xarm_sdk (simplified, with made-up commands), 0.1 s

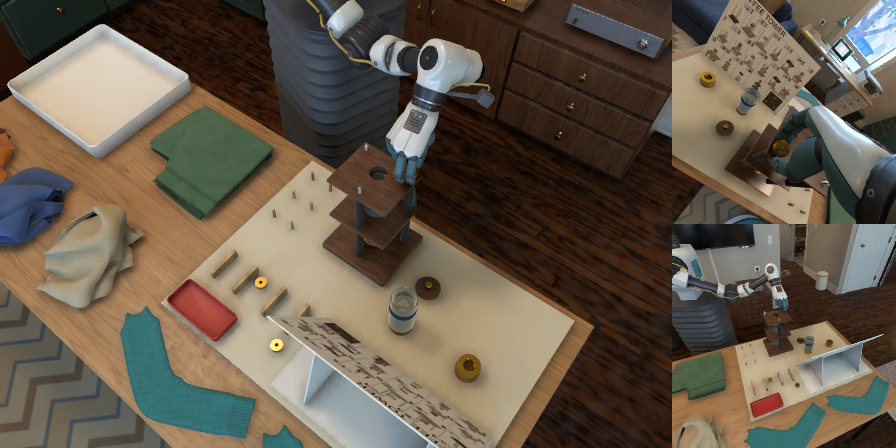R 615 -190 289, 0 1 -100, 43 -90 -1, 28, tips 14 25 124, 24 68 125, 6 68 125, -10 41 57, -22 40 52. Base. Camera 1193 -683 1199, -50 27 -83, 51 86 -3
arm.set_servo_cartesian([614.8, -189.5, 288.9, -179.6, -0.2, 25.6])
arm.set_gripper_position(247)
arm.move_thumb(14.3, 25.0, 123.9)
arm.move_index(23.9, 67.7, 125.1)
arm.move_middle(6.0, 68.1, 124.8)
arm.move_ring(-9.5, 40.6, 56.9)
arm.move_little(-21.8, 40.2, 52.3)
base.move(0.0, 0.0, 0.0)

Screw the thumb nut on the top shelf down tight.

arm.set_servo_cartesian([613.4, -190.1, 288.3, -179.6, -0.2, 52.6])
arm.set_gripper_position(259)
arm.move_thumb(14.4, 24.1, 123.9)
arm.move_index(23.8, 68.3, 125.1)
arm.move_middle(6.0, 68.6, 124.7)
arm.move_ring(-9.5, 40.6, 58.9)
arm.move_little(-21.5, 40.2, 52.5)
base.move(-0.1, 0.0, 0.0)
